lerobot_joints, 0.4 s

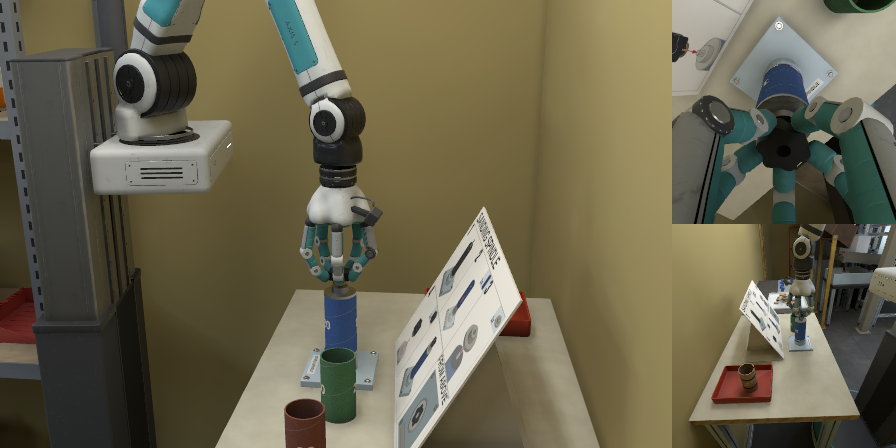R joints 32 24 131 -1 25 170, 387 -205 183, 0 0 -100, -93 36 0, 30, tips 0 -23 145, 22 -8 146, 14 19 146, -13 18 145, -21 -7 146. Torso joints 861. Camera 393 -1379 619, -1 96 -29, 100 0 -2
{"j1.pos": 31.9, "j2.pos": 24.0, "j3.pos": 131.0, "j4.pos": -0.7, "j5.pos": 25.0, "j6.pos": 169.9, "grip.pos": 19, "thumb_x.pos": 0.0, "thumb_y.pos": -22.6, "thumb_z.pos": 145.5, "index_x.pos": 22.1, "index_y.pos": -7.9, "index_z.pos": 145.7, "middle_x.pos": 14.2, "middle_y.pos": 19.4, "middle_z.pos": 145.9, "ring_x.pos": -13.5, "ring_y.pos": 18.5, "ring_z.pos": 145.4, "little_x.pos": -21.3, "little_y.pos": -6.8, "little_z.pos": 145.6, "t1.pos": 860.9}

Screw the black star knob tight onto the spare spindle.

{"j1.pos": 32.1, "j2.pos": 24.1, "j3.pos": 131.0, "j4.pos": 0.0, "j5.pos": 25.0, "j6.pos": 162.5, "grip.pos": 21, "thumb_x.pos": 0.0, "thumb_y.pos": -23.6, "thumb_z.pos": 145.5, "index_x.pos": 23.1, "index_y.pos": -7.9, "index_z.pos": 145.8, "middle_x.pos": 14.5, "middle_y.pos": 20.7, "middle_z.pos": 146.1, "ring_x.pos": -13.5, "ring_y.pos": 19.5, "ring_z.pos": 145.4, "little_x.pos": -22.3, "little_y.pos": -6.8, "little_z.pos": 145.6, "t1.pos": 860.8}
